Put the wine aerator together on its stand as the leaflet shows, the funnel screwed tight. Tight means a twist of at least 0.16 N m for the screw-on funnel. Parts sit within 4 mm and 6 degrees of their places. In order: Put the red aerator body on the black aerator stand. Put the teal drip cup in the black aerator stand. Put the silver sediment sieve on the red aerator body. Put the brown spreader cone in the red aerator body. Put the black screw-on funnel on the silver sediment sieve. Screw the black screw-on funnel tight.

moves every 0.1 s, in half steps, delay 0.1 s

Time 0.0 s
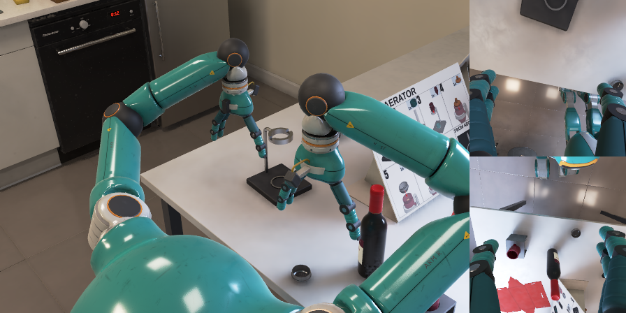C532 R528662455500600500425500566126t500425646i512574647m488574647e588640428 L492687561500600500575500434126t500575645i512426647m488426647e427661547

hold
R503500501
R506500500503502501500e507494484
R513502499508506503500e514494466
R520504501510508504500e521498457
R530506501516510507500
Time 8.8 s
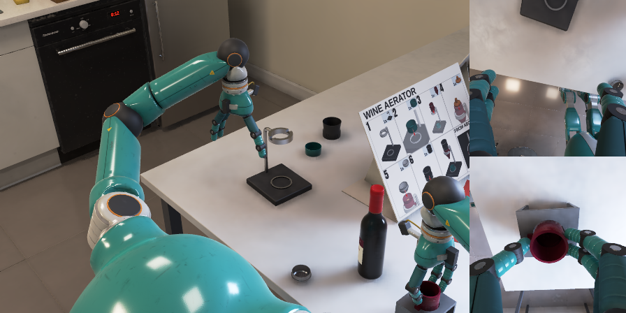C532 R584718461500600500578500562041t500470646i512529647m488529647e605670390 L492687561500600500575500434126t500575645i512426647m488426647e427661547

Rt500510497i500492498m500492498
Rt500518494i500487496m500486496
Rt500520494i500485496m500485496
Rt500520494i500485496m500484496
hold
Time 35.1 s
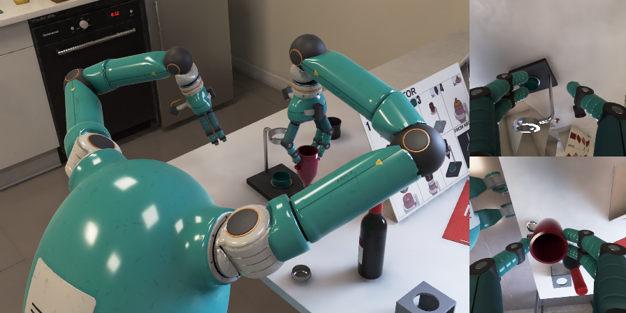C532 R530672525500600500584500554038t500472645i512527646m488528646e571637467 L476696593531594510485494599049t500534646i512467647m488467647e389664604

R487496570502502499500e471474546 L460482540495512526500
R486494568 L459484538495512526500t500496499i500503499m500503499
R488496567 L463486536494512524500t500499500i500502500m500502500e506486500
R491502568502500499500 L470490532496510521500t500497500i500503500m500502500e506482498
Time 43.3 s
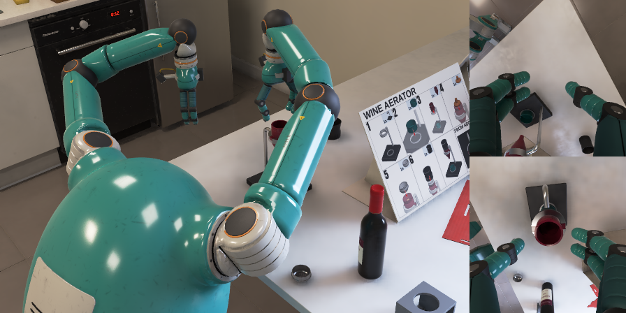C532 R519681587500600500586500552060t500461645i512538646m488538646e534641516 L460690607500600500503500600046t500532645i512469647m488469647e390657604

B495518477
B495524470
B494529465
B494532460
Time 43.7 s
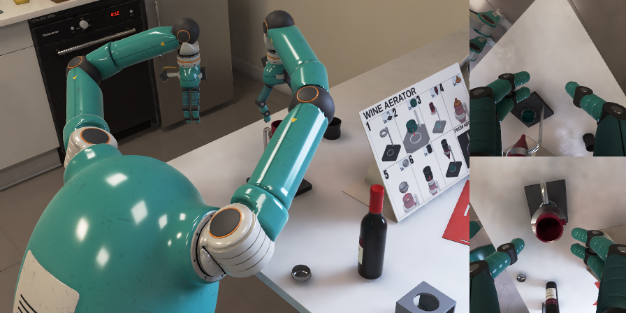C532 R520681586500600500589500546060t500461645i512538646m488538646e531641514 L462690609500600500509500600046t500532645i512469647m488469647e392657611

B493534458
B493535457
B493534457
B494532459
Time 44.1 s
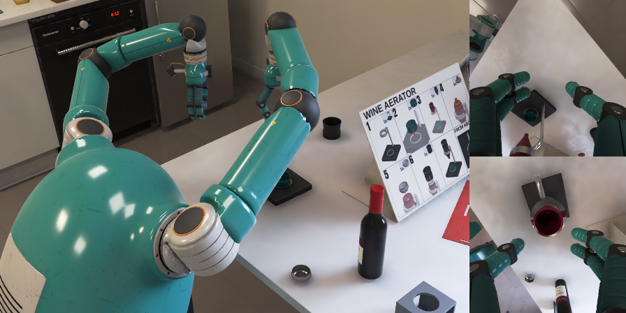C532 R521681583500600500594500535060t500461645i512538646m488538646e522641510 L467690613500600500522500598046t500532645i512469647m488469647e397657624

B494530463
B495526467
B496521473
B497515481
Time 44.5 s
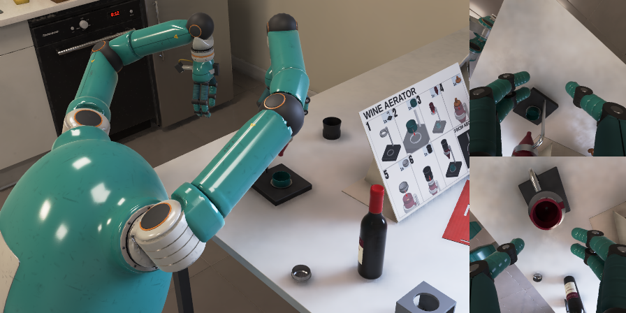C532 R522681580500600500597500523060t500461645i512538646m488538646e515641508 L471690617500600500533500594046t500532645i512469647m488469647e403657635

B498509489
hold
hold
R501500491
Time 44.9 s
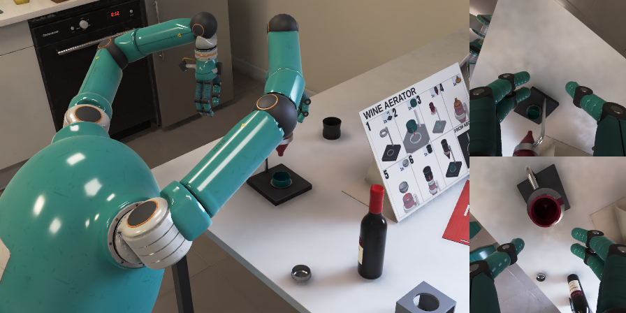C532 R522681579500600500598500520060t500461645i512538646m488538646e512641507 L473690618500600500537500593046t500532645i512469647m488469647e406657638

R500500483500502500500t500499500i500501500m500501500
R501502470500504500500
R501504454500506500500
R504506434500508500500
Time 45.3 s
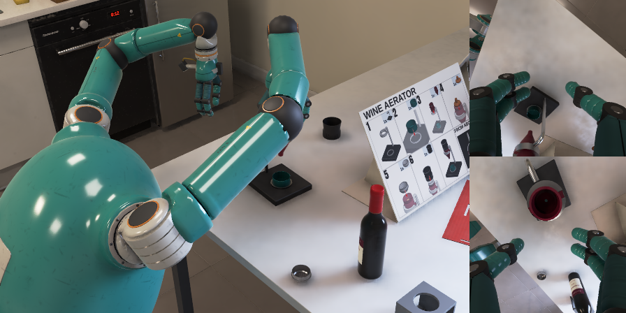C532 R522681575501600500598499518061t500460645i512539646m488539646e516640503 L473690618500600500537500593046t500532645i512469647m488469647e406657638

R505510422501510502500
R503514417499512503500
R501514418498512501500t500499500i500501500m500501500
R502516419498512501500
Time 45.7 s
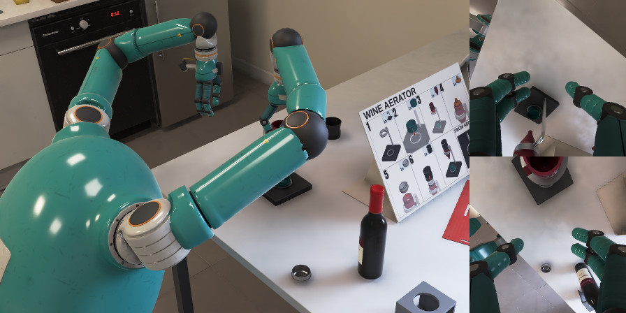C532 R523684559500600501599500511062t500460645i512539646m488539646e526641486 L473690617500600500537500593046t500532645i512469647m488469647e406657638

R503518421499512503500m500502500
R505524421501512502500i500501500
R505528421500512500500t500499500e515506419
R505532421498512501500i500501500
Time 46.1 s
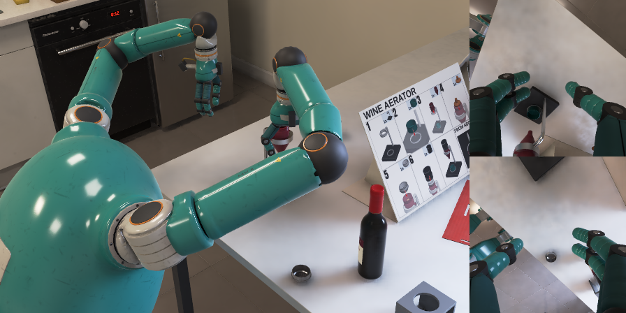C532 R523688542500600501600500502064t500459645i512540646m488540646e532643468 L473690618500600500537500593046t500532645i512469647m488469647e406657638

R503536421498512501500i500501500
R503542421498512501500
R504548423498512501500t500499500i500501500m500501500
R504550429501512502500i500501500
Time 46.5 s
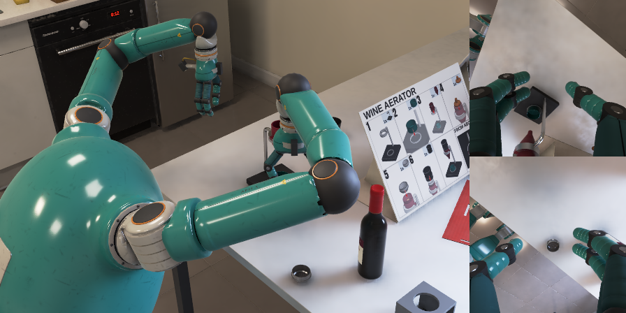C532 R524696524501600500600500492065t500458645i512540646m488541646e533646451 L473690618500600500537500593046t500532645i512469647m488469647e406657638

R504554434500514500500t500499500e491516430
R502556441498514501500i500501500 Le500496500
R502558447498512501500e492518447
R503564454
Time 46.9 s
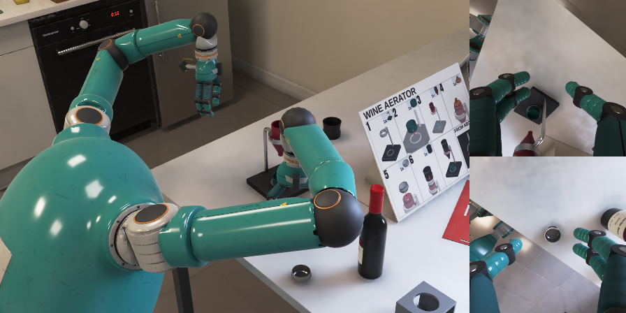C532 R524708509500600500598500482066t500458645i512541646m488541646e532649435 L473690618500600500537500593046t500532645i512469647m488469647e406658638

R503572458
R503558469
R500550478
R501534487
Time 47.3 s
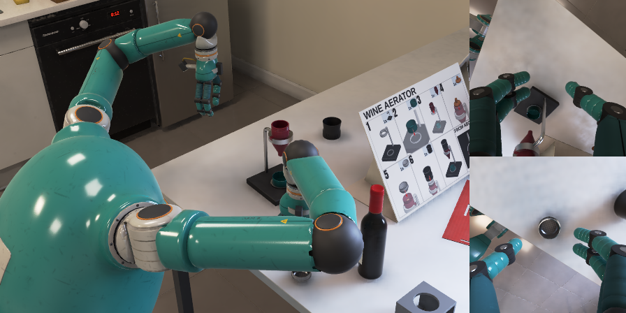C532 R525723500500600500598500480066t500457645i512541646m488541646e530656426 L473690618500600500537500593046t500532645i512469647m488469647e406658638

R501522493
R501510497
hold
R500500500
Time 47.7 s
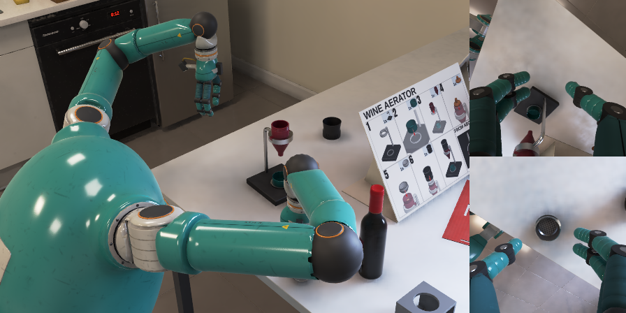C532 R525727499500600500598500480066t500457645i512541646m488541646e530657425 L473690618500600500537500593046t500532645i512469647m488469647e406658638

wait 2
R500504500
R500508500t500501500i500499500m500499500
R501512502t500505500i500497500m500497500
R499518503t500503500
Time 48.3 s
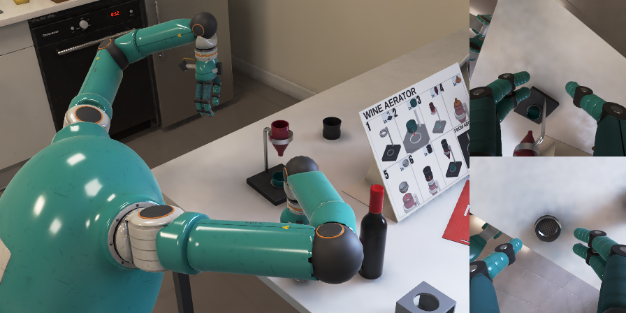C532 R525728499500600500598500480066t500458645i512541646m488541646e530658425 L473690618500600500537500593046t500532645i512469647m488469647e406658638

R499526503t500506500i500495500m500495500
R499532503t500502500i500497500m500497500
R499530503t500506500i500496500m500496500
R501524502502500499500t500500501i500500501m500500501
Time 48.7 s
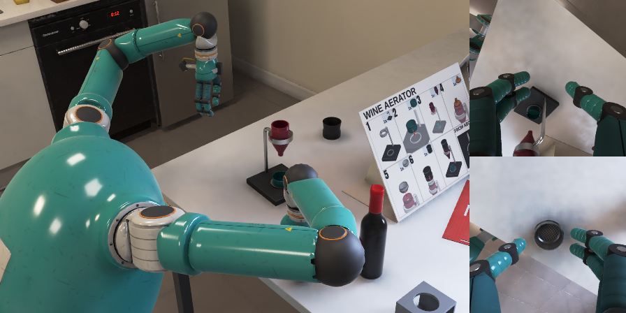C532 R525734499500600500598500480057t500463645i512537646m488537646e531660426 L473690618500600500537500593046t500532645i512469647m488469647e406658638

R501516502t500499500i500499500m500499500e501500502
R500508500t500498500
hold
hold
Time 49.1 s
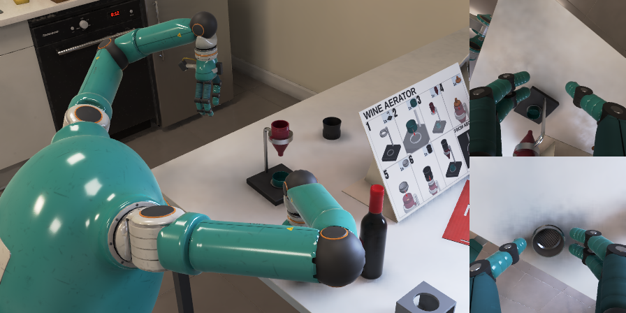C532 R525737499500600500598500480055t500463645i512536647m488536646e532661427 L473690618500600500537500593046t500532645i512469647m488469647e406657638

R500500500
hold
Rt500504500i500496500m500496500
Rt500505500i500495500m500495500
Rt500505500i500495500
Rt500505500i500495500m500495500
Rt500505500i500495500m500495500
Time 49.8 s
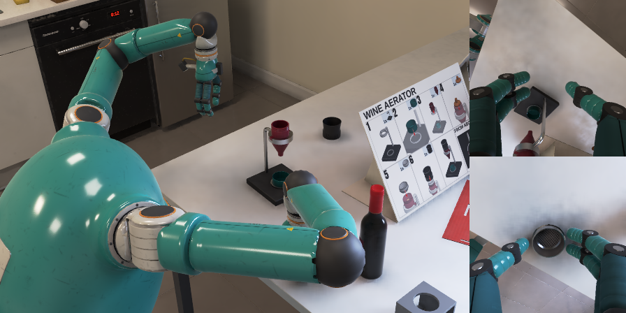C532 R525737499500600501598500480047t500467646i512532647m488532646e532661427 L473690618500600500537500593046t500532645i512469647m488469647e406657638

Rt500505500i500495500m500495500
Rt500505500i500495500m500495500
Rt500505500i500495500m500495500
Rt500501500i500499500m500499500
Rt500505498i500497499m500497499
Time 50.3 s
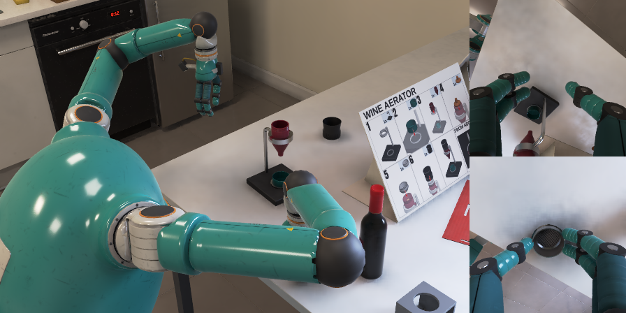C532 R525737499500600501598500480036t500473646i512526647m488526647e532661427 L473690618500600500537500593046t500532645i512469647m488469647e406657638

Rt500510497i500493498m500494498
Rt500512497i500491498m500492498
hold
Rt500511497i500491498m500491498
R500494500
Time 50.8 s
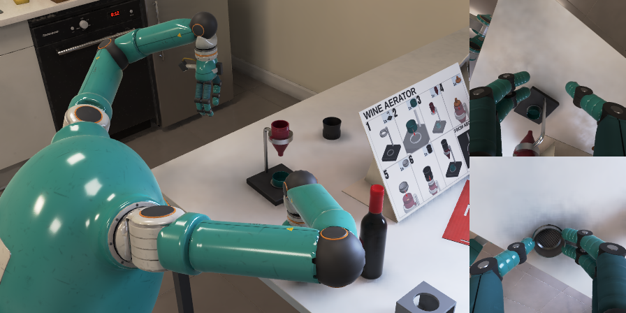C532 R525737499500600501598500480034t500474645i512526647m488526646e532661427 L473690618500600500537500593046t500532645i512469647m488469647e406657638

R500486500
R500472500
R500460500
R500442500500502500500
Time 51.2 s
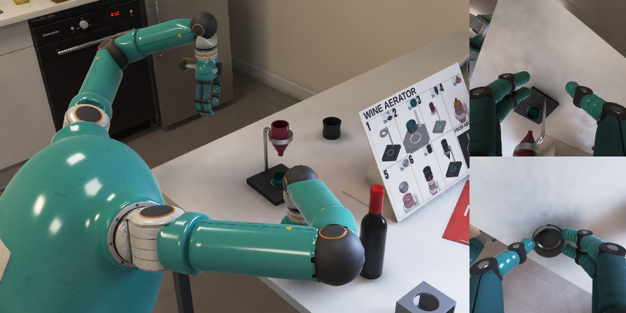C532 R525733499500600501598500480034t500474645i512526647m488525646e531660426 L473690618500600500537500593046t500532645i512469647m488469647e406657638

R501430502500506500500
R500426504498508501500
R500426506498508501500
R501426508500508500500e493468505
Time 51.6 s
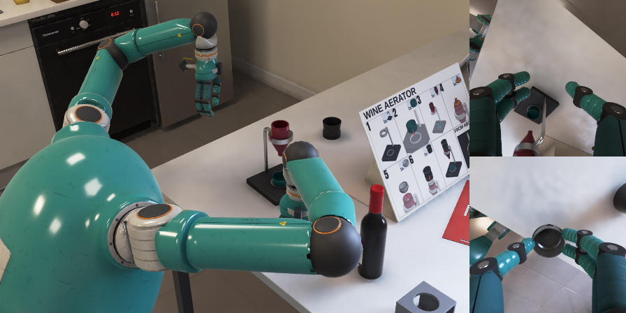C532 R525718500500600500597500475034t500474645i512526647m488525646e530654426 L473690618500600500537500593046t500532645i512469647m488469647e406657638

R499426509500508500500
R497426510498508501500
R499426513500508500500
R500428515501508502500
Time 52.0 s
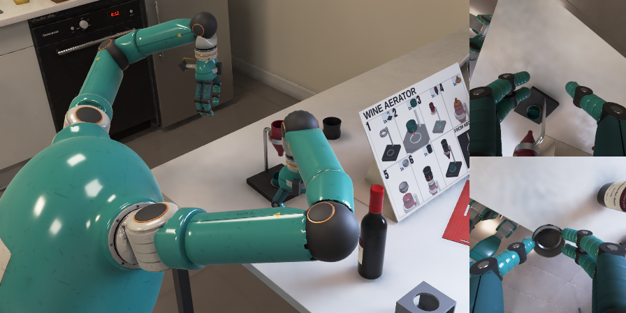C532 R525701502500600500595500470034t500474645i512526647m488525646e529648427 L473690618500600500537500593046t500532645i512469647m488469647e406658638

R500430515500508500500
R499438513500508500500e497472520
R498452512498506501500
R499468509
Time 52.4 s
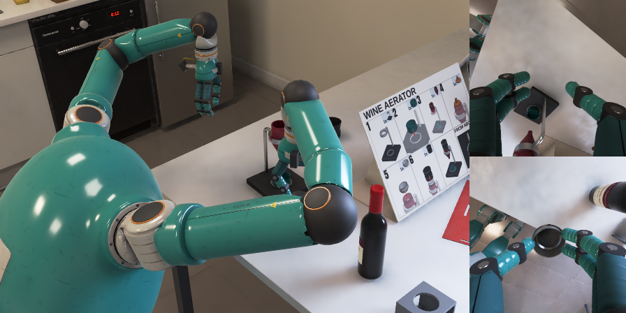C532 R525687505500600501593500464034t500474645i512526647m488525646e528643431 L473690618500600500537500593046t500532645i512469647m488469647e406658638

R500484504500502500500
R501492502
hold
hold
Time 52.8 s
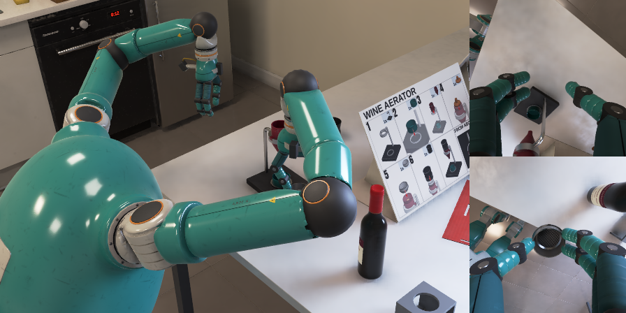C532 R524683506500600500593500463034t500474645i512526647m488525646e528641433 L473690618500600500537500593046t500532645i512469647m488469647e406658638

B500501499
B499502498
B499504498
B498506496
B497508494
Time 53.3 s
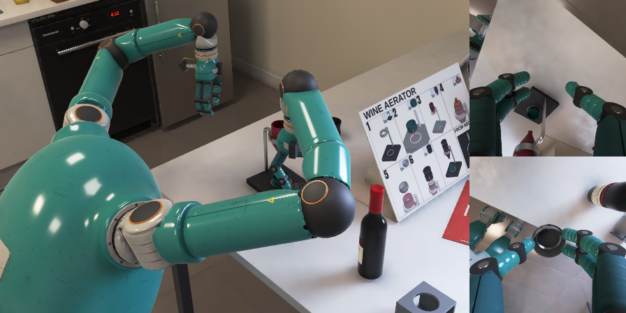C532 R524683506500600500593500462034t500474645i512526647m488525646e527641433 L473690618500600500537500593046t500532645i512469647m488469647e406657639

B495511493
B495514491
B494516489
B493518488
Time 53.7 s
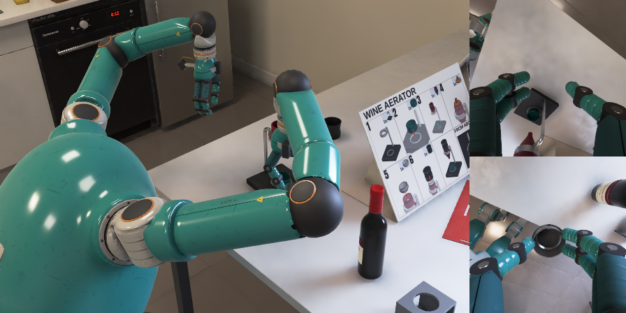C532 R520684507500600500592500460034t500474645i512526647m488525646e522641434 L472690620500600500539500592046t500532645i512469647m488469647e405657642

B492520487
B492522485
R498498501 B491524483
B490527482
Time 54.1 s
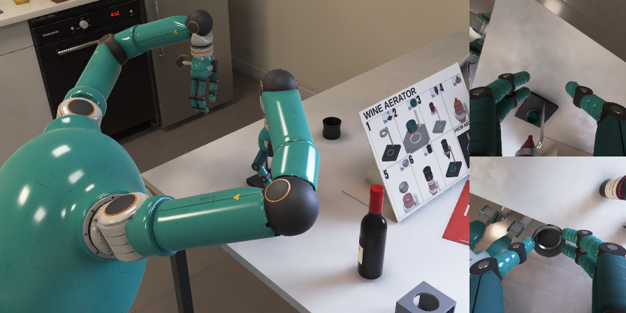C532 R514683508500600500590500457034t500474645i512526647m488525646e513641435 L470690623500600500543500590046t500532645i512469647m488469647e404657648

B489529481
B489530480
B488531479
B488533478
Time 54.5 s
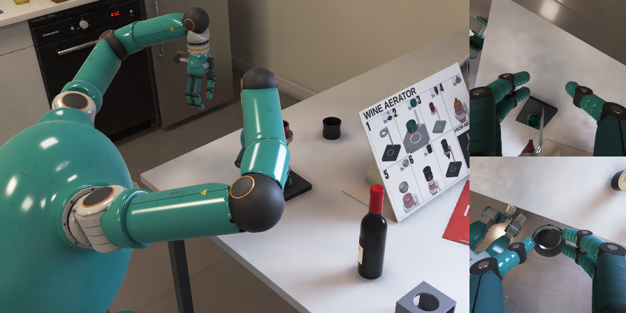C532 R504683511500600500587500452034t500474645i512526647m488525646e499641438 L467690628500600500548500588046t500532645i512469647m488469647e403657657

B487535477
B487536476
B487537475
B486538475
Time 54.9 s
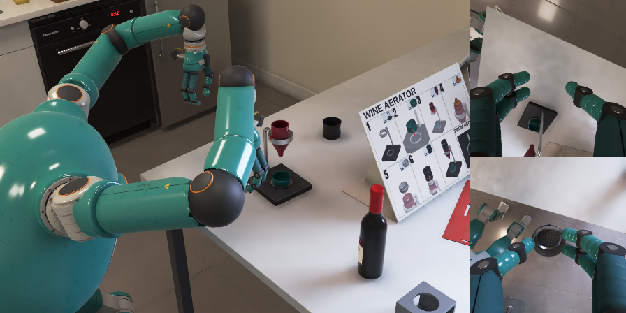C532 R493683515500600500584500446034t500474645i512526647m488525646e483641443 L464690635500600500554500584046t500532645i512469647m488469647e402657668

B486538474
B486539474
B485540473
B485540473
